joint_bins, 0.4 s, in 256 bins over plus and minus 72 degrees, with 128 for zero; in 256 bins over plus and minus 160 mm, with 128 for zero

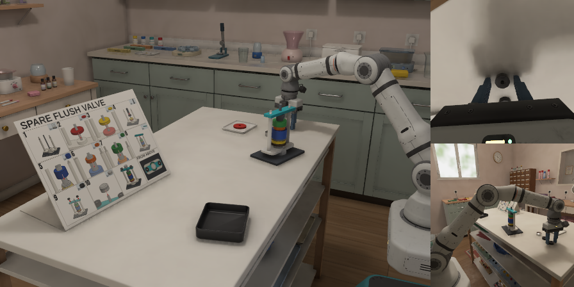R joints 30 37 71 0 73 -97, 608 -317 16, 0 0 -100, -92 39 0, 46. Torso joints 245. Base. Camera 261 1426 597, 34 -87 -35, -93 -36 0

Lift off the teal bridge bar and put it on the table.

128 127 125 128 132 128 106 128 128 128 128
